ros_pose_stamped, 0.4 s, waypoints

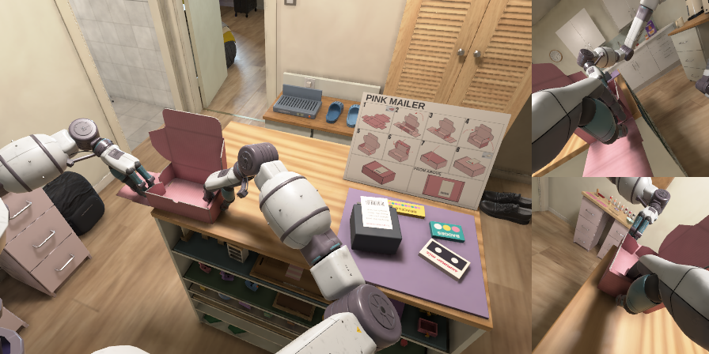R 673 47 914, 0 3 -100, 0 100 3, 4, tips 21 60 150, 30 83 153, 6 85 153. L 629 321 929, 0 -37 -93, 3 93 -37, 10, tips 22 -43 153, 29 -73 154, 6 -73 155. Base. Camera 126 -342 1649, 67 29 -68, 38 -93 -3
right_pose: {position: {x: 0.6728, y: 0.0467, z: 0.9136}, orientation: {x: 0.002, y: 1.000, z: 0.015, w: 0.001}}
right_gripper: {position: 0.0038}
right_thumb: {thumb_x: 0.0214, thumb_y: 0.0600, thumb_z: 0.1499}
right_index: {index_x: 0.0296, index_y: 0.0832, index_z: 0.1535}
right_middle: {middle_x: 0.0061, middle_y: 0.0851, middle_z: 0.1529}
left_pose: {position: {x: 0.6292, y: 0.3205, z: 0.9288}, orientation: {x: 0.017, y: 0.982, z: -0.189, w: 0.002}}
left_gripper: {position: 0.0099}
left_thumb: {thumb_x: 0.0218, thumb_y: -0.0427, thumb_z: 0.1530}
left_index: {index_x: 0.0294, index_y: -0.0729, index_z: 0.1545}
left_middle: {middle_x: 0.0056, middle_y: -0.0731, middle_z: 0.1547}
base: {forward: 0.0000, left: 0.0000, turn_left: 0.000}

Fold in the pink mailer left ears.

right_pose: {position: {x: 0.6725, y: 0.0460, z: 0.9028}, orientation: {x: 0.002, y: 1.000, z: 0.009, w: -0.001}}
right_gripper: {position: 0.0005}
right_thumb: {thumb_x: 0.0244, thumb_y: 0.0773, thumb_z: 0.1419}
right_index: {index_x: 0.0294, index_y: 0.0698, index_z: 0.1501}
right_middle: {middle_x: 0.0062, middle_y: 0.0810, middle_z: 0.1520}
left_pose: {position: {x: 0.6390, y: 0.2756, z: 0.9274}, orientation: {x: 0.017, y: 0.982, z: -0.188, w: 0.001}}
left_thumb: {thumb_x: 0.0218, thumb_y: -0.0428, thumb_z: 0.1530}
left_index: {index_x: 0.0296, index_y: -0.0737, index_z: 0.1548}
left_middle: {middle_x: 0.0055, middle_y: -0.0744, middle_z: 0.1550}
base: {forward: 0.0001, left: 0.0001, turn_left: 0.001}
